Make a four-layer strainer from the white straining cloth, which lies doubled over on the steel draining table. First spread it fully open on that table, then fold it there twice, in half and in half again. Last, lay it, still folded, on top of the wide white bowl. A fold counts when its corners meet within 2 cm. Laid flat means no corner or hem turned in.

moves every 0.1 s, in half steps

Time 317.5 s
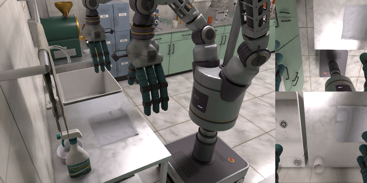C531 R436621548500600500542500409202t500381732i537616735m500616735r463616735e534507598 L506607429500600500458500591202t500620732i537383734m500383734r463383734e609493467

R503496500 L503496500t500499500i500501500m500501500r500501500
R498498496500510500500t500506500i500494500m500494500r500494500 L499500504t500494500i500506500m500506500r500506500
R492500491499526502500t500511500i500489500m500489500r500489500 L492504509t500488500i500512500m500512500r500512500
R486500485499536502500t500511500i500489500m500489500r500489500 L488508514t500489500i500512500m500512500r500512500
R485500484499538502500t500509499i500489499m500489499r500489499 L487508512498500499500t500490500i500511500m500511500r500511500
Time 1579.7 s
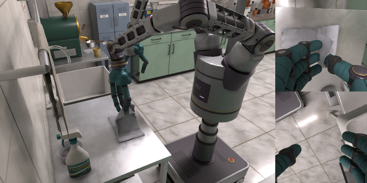C531 R494669615500600500400500500106t500432732i537566735m500566734r463565735e540482598 L482670490513596475541472413000t500514731i537491734m500486735r463490734e557532459

L484532539483502496500
L484534539483502496500e453556576
L488532535483502496500
L494522522
hold
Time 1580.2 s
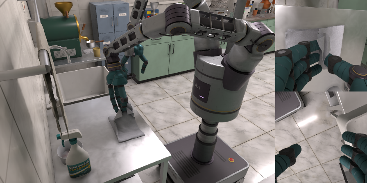C531 R494670615500600500400500500106t500432732i537566735m500566734r463565735e540481598 L478678498518591463539458418000t500514731i537491734m500486735r463490734e547544477

L503496497
R504494498
hold
L503496500
R500498497
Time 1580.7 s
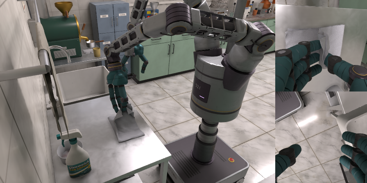C531 R494669615500600500400500500106t500432732i537566735m500566734r463565735e540482598 L478677498517591463539459417000t500514731i537491734m500486735r463490734e547543477

L504496498
hold
R501494498
hold
hold
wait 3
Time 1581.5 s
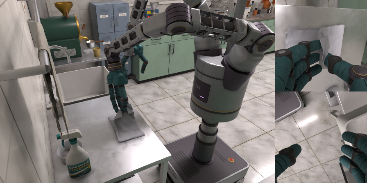C531 R493669614500600500400500500106t500432732i537566735m500566734r463565735e540482598 L478677498517591463539460417000t500514731i537491734m500486735r463490734e547543477

hold
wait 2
L500502506493500496500
L496506510485500493500
R503498500 L494508519479500490500
L494508516478500492500
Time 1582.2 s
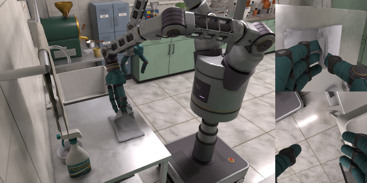C531 R493670614500600500400500500106t500432732i537566735m500566734r463565735e540482598 L477679500522586455536449422000t500514731i537491734m500486735r463490734e544549486

L495508515480500493500
L497508513480500493500
L497508513480502493500
R503496497 L495510515480502493500
L495508515480502493500
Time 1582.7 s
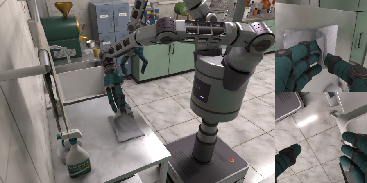C531 R493669614500600500400500500106t500432732i537566735m500566734r463565735e540481598 L476682503530575441532434432000t500514731i537491734m500486735r463490734e540563506

L495508515480502493500
L495510515478502494500
L497510513478504494500
L501504508
hold
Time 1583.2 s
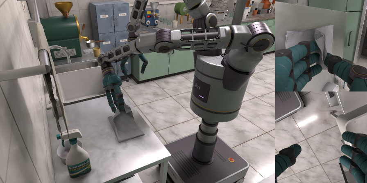C531 R493670614500600500400500500106t500432732i537566735m500566734r463565735e540482597 L474684506533564431527424442000t500514731i537491734m500486735r463490734e541582525

hold
L504498498
hold
hold
R503496500
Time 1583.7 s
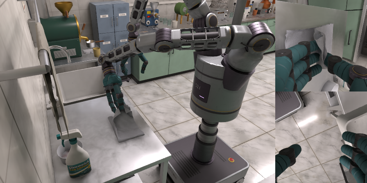C531 R493670614500600500400500500106t500432732i537566735m500566734r463565735e540482597 L474684506532564431527424442000t500514731i537491734m500486735r463490734e541581525

hold
hold
hold
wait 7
L506494500504508490500
L505494497508518478500
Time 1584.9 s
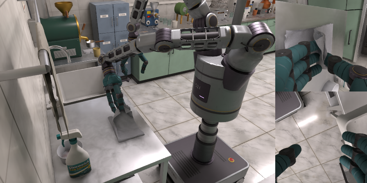C531 R493669614500600500400500500106t500432732i537566735m500566734r463565735e540482597 L474684506532564431524423440000t500514731i537491734m500486735r463490734e541581525

L505496497512524474500
L505496497512524474500
L505494497513524476500
L505494497513524476500
L505494497511524475500
